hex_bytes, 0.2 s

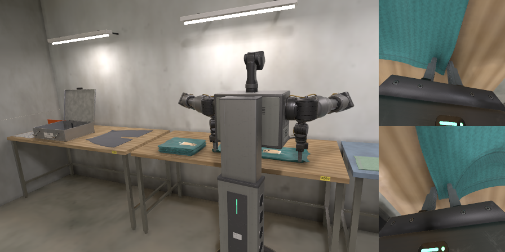R 703 618 1516, 2 100 3, 48 -4 87, 27. L 174 618 1809, 2 100 3, -48 3 -87, 27. Base. Camera 646, -1 23 97, 100 6 0

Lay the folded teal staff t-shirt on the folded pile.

8017C17C8856802800C207F78407C87AA8017FFC20800800800
